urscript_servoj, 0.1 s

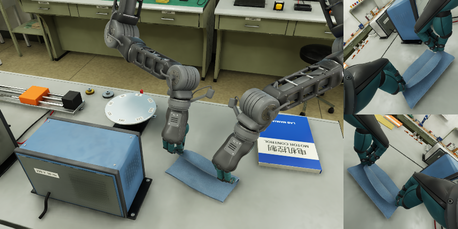R joints 17 16 -57 97 0 -79 60, 424 -15 64, -17 0 -99, 98 -4 -17, 0, tips 17 38 125, 21 52 126, 3 46 124, -13 47 122. L joints 24 37 -55 96 33 -56 17, 475 135 62, -14 8 -99, -83 53 16, 0, tips 16 -40 125, 21 -53 126, 3 -49 125, -13 -47 122. Torso joints 512. Base. Camera 1004 160 680, -74 -25 -62, -31 95 -2
servoj([0.2990, 0.2837, -0.9980, 1.6944, -0.0073, -1.3794, 1.0542]) # right
rq_move(255) # right
set_thumb([0.017, 0.038, 0.125]) # right
set_index([0.021, 0.052, 0.126]) # right
set_middle([0.003, 0.046, 0.124]) # right
set_ring([-0.013, 0.047, 0.122]) # right
servoj([0.4186, 0.6395, -0.9551, 1.6754, 0.5796, -0.9696, 0.2890]) # left
rq_move(255) # left
set_thumb([0.016, -0.040, 0.125]) # left
set_index([0.021, -0.053, 0.126]) # left
set_middle([0.003, -0.049, 0.125]) # left
set_ring([-0.013, -0.047, 0.122]) # left
set_torso([0.512])
set_base([0.000, 0.000, 0.0000])

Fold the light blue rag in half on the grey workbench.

servoj([0.3347, 0.2579, -0.9733, 1.5590, 0.0575, -1.2991, 1.0012]) # right
set_thumb([0.022, 0.086, 0.096]) # right
set_index([0.018, 0.022, 0.110]) # right
set_middle([0.005, 0.037, 0.118]) # right
set_ring([-0.013, 0.048, 0.122]) # right
servoj([0.4689, 0.5489, -0.9756, 1.5161, 0.5935, -0.9627, 0.2409]) # left
set_thumb([0.022, -0.086, 0.096]) # left
set_index([0.018, -0.023, 0.110]) # left
set_middle([0.005, -0.036, 0.117]) # left
set_base([0.000, 0.000, 0.0003])
